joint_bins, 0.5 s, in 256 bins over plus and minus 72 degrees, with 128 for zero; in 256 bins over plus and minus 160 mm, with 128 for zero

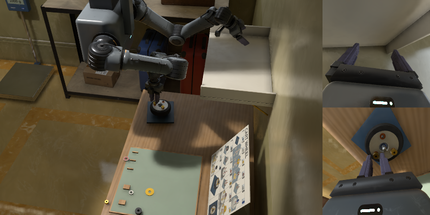R joints 77 -10 -122 108 -65 -21 -41, 205 50 106, 0 0 -100, 93 -38 0, 25. L joints 46 12 -18 97 -28 -107 42, 662 243 462, 59 38 -71, -22 92 31, 94. Torso joints 618. Base. Camera 529 -1406 1459, -14 71 -69, 98 18 -2

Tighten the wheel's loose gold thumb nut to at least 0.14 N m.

129 127 127 128 129 128 28 67 128 128 128 128 128 128 128 255 129 128 128 128
